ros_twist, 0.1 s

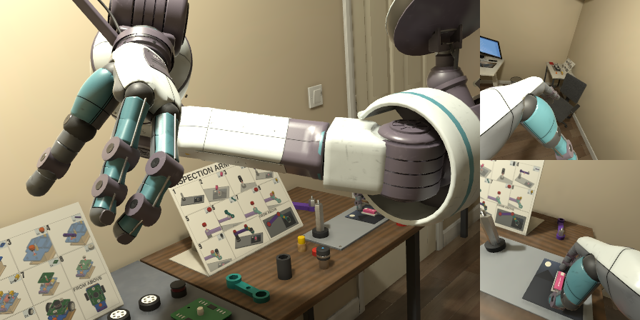R 651 -348 32, -5 33 -94, 99 14 0, 39, tips 22 16 153, 21 97 155, 9 55 88. L -49 818 583, -8 71 -70, 99 10 0, 119, tips 21 14 152, 30 -130 154, 6 -130 154. Base. Camera -489 946 720, 79 -55 -27, -59 -80 -10

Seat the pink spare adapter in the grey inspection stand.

right_twist: {linear: {x: -0.002, y: -0.010, z: 0.024}, angular: {x: 0.00, y: 0.00, z: 0.00}}
right_gripper: {position: 0.040}
right_thumb: {thumb_x: 0.000, thumb_y: 0.000, thumb_z: 0.000}
right_index: {index_x: 0.000, index_y: 0.000, index_z: 0.000}
right_middle: {middle_x: 0.000, middle_y: 0.000, middle_z: 0.000}
left_twist: {linear: {x: 0.000, y: 0.000, z: 0.000}, angular: {x: 0.00, y: 0.00, z: 0.00}}
left_gripper: {position: 0.119}
left_thumb: {thumb_x: 0.000, thumb_y: 0.000, thumb_z: 0.000}
left_index: {index_x: 0.000, index_y: 0.000, index_z: 0.000}
left_middle: {middle_x: 0.000, middle_y: 0.000, middle_z: 0.000}
cmd_vel: {linear: {x: 0.000, y: 0.000}, angular: {z: 0.00}}
